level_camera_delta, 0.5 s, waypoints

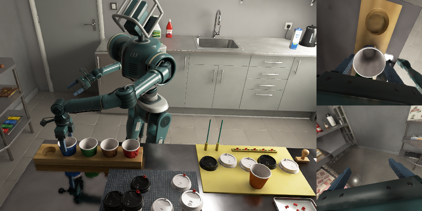R -575 813 1512, -74 38 -56, -60 0 80, 110. L -426 799 942, 0 100 0, 2 0 100, 83. Base. Camera 898, 1 52 85, 100 -3 0

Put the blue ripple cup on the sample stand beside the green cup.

R500500500 L500507500500500500518 B500500500
